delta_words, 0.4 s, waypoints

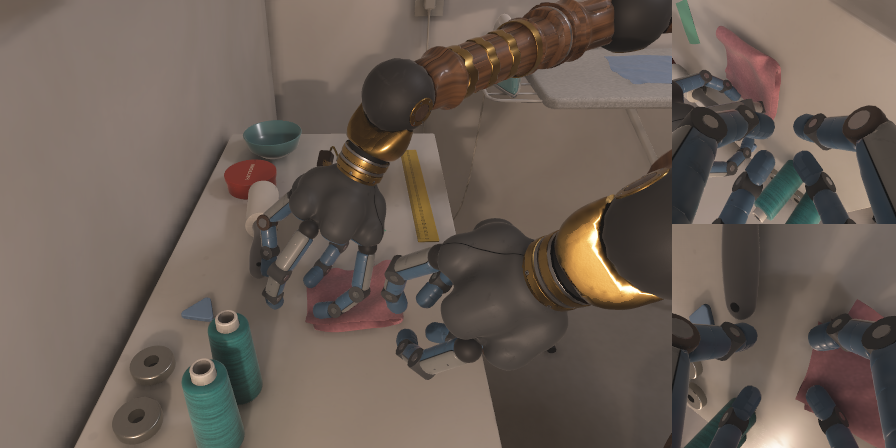R -68 471 526, -46 88 -14, 77 32 -56, 70, tips 0 -46 179, 43 -1 178, 0 44 178, -45 0 179. L 77 409 402, -46 74 49, 76 61 -22, 32, tips 0 26 179, 26 0 179, 0 -26 179, -26 0 179. Camera 504, -2 58 82, 100 3 0

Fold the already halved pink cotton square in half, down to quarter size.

R left 2 down 1 near 4 tipaway 0 open 16t500495500i518501502m500513501r494500500 L down 1 tipaway 0 open 1t500501500i500500500m500500500r500500500
